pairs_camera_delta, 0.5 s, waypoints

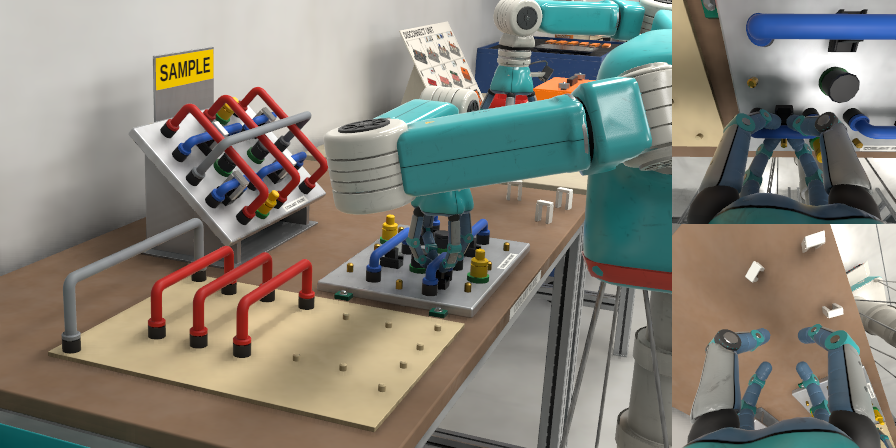R 322 -171 1843, -3 96 28, -19 27 -94, 45, tips 0 -29 123, 29 0 123, 0 30 123, -30 0 123. L 145 54 1397, -3 96 27, -37 -27 89, 15, tips 0 14 121, 14 0 121, 0 -15 121, -15 0 121. Base. Camera 477, 3 -96 -27

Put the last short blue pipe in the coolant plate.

R: position x=+0 y=+0 z=+0 grip=-1 thumb thumb_x=+0 thumb_y=+1 thumb_z=+0 index index_x=-1 index_y=+0 index_z=+0 middle middle_x=+0 middle_y=+0 middle_z=+0 ring ring_x=+1 ring_y=+0 ring_z=+0 | L: position x=+0 y=+0 z=+0 rotation rx=-0.1 ry=+0.0 rz=-0.1 grip=+7 thumb thumb_x=+0 thumb_y=+4 thumb_z=+0 index index_x=+4 index_y=+0 index_z=+0 middle middle_x=+0 middle_y=-4 middle_z=+0 ring ring_x=-4 ring_y=+0 ring_z=+1
